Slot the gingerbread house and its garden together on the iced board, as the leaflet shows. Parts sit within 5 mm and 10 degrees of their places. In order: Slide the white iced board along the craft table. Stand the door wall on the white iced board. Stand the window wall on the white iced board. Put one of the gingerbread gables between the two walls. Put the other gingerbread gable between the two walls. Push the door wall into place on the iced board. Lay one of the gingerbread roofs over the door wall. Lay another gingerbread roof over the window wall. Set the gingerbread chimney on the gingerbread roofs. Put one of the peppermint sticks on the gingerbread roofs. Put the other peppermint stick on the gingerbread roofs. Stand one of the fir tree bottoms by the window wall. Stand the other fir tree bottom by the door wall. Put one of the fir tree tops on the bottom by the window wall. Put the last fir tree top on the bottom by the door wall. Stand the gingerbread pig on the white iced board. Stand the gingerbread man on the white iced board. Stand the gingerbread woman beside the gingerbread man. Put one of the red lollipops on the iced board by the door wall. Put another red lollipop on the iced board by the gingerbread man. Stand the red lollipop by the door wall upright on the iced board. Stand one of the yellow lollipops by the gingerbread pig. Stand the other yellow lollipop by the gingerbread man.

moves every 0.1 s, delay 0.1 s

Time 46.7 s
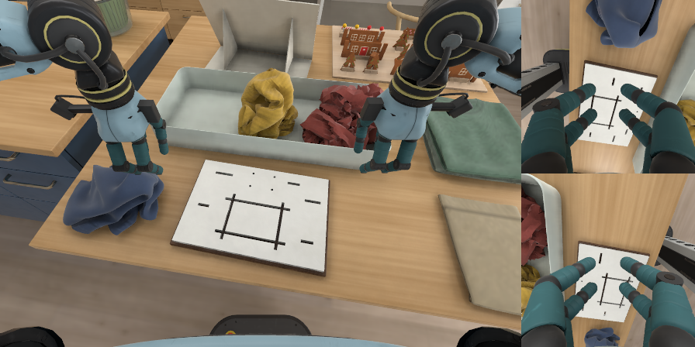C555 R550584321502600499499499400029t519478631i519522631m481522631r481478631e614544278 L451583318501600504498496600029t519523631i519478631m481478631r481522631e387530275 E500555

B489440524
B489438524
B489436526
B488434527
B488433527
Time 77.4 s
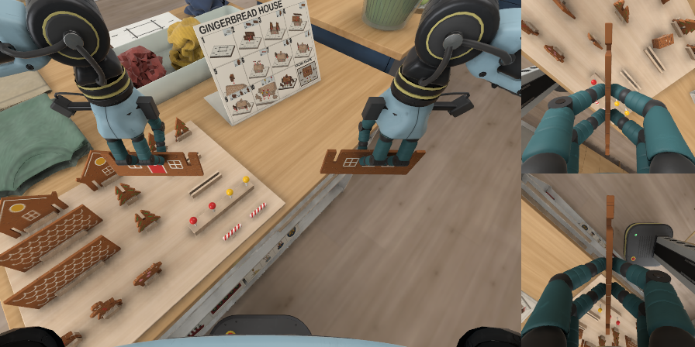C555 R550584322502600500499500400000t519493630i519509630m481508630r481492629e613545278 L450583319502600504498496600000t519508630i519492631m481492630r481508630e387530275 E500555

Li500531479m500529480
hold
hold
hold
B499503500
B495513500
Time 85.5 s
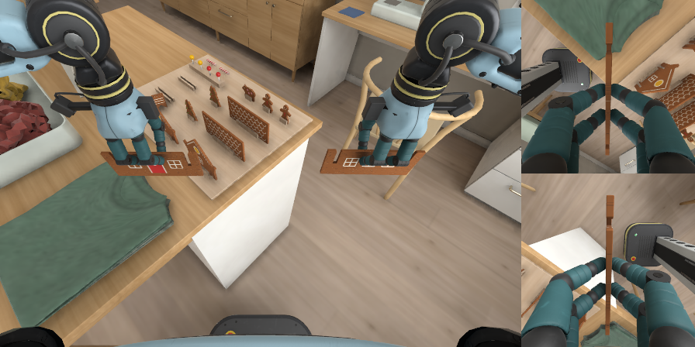C555 R550585322502600500499500400000t519493630i519509630m481508630r481492630e616545281 L450583319502600504498496600000t519508631i519492631m481492630r481508630e390530276 E500555

B460564477
B461565477
B461565477
B461565477
B461564477
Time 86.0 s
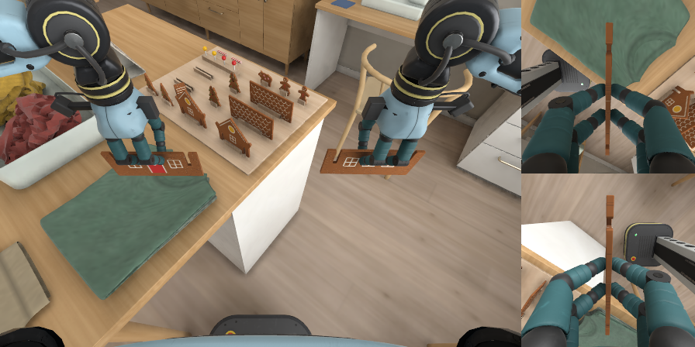C555 R550585322502600500499500400000t519493630i519509630m481508630r481492630e616545281 L450583320502600504498496600000t519508631i519492631m481492630r481508630e390530276 E500555

B462562477
B463560478
B464559479
B465557480
B466555481
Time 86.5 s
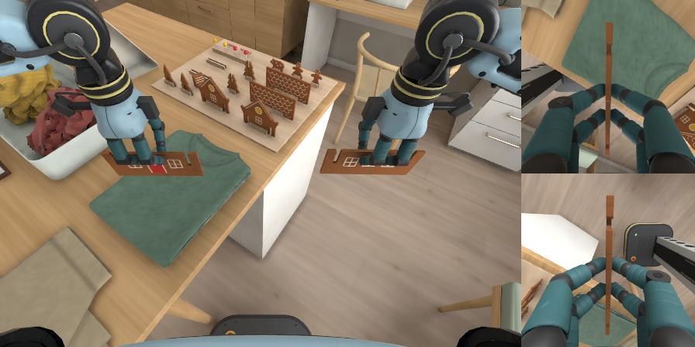C555 R550584322502600500499500400000t519493630i519509630m481508630r481492630e616545281 L450583320502600504498496600000t519508631i519492631m481492630r481508630e390530276 E500555

B467552481
B469549482
Lt500485493i500531478r500471481 B472546484
B474543485
B475540486
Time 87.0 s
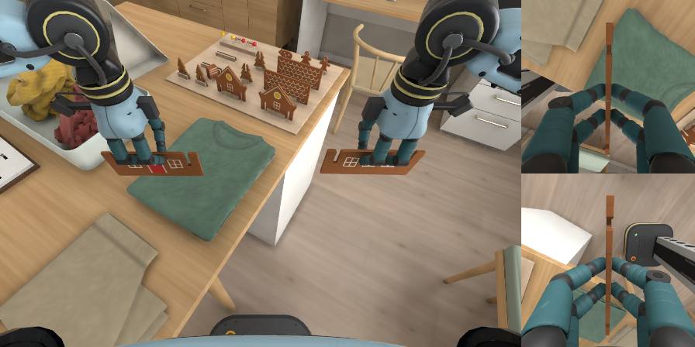C555 R551584322502600500499500400000t519493630i519509630m481508630r481492630e616545281 L451583320502600504498496600000t519508631i519492631m481492630r481508630e389530276 E500555

B478536487
B480532488
B483527490
B485523492
B488519493
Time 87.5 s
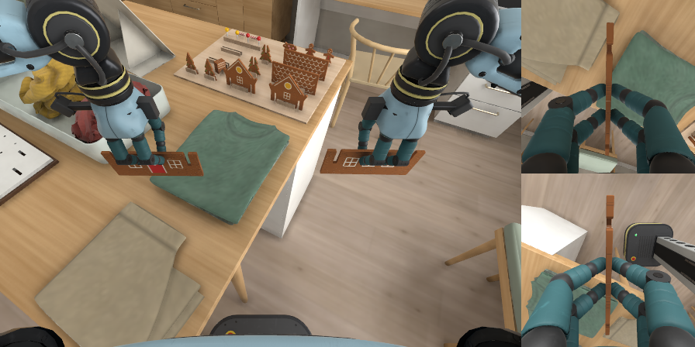C555 R551584322502600500499500400000t519493630i519509630m481508630r481492630e615545280 L451583320502600504498496600000t519508631i519492631m481492630r481508630e389530276 E500555

B491515494
Rt500516492 B493511496
B496506498
hold
B500503499
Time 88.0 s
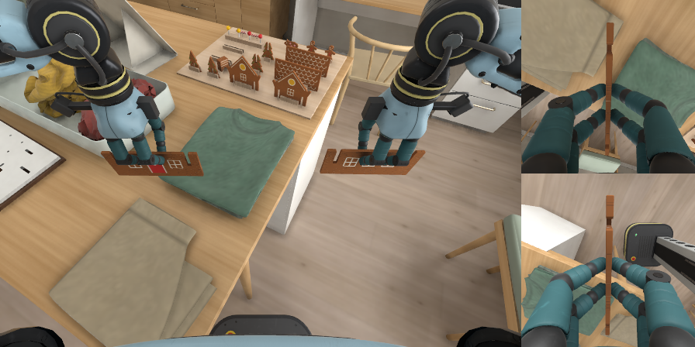C555 R551584322502600500499500400000t519493630i519509630m481508630r481492630e614545278 L451583320502600504498496600000t519508631i519492631m481492630r481508630e388530275 E500555

B500507498
B499511497
B499515496
B498520495
B498524494
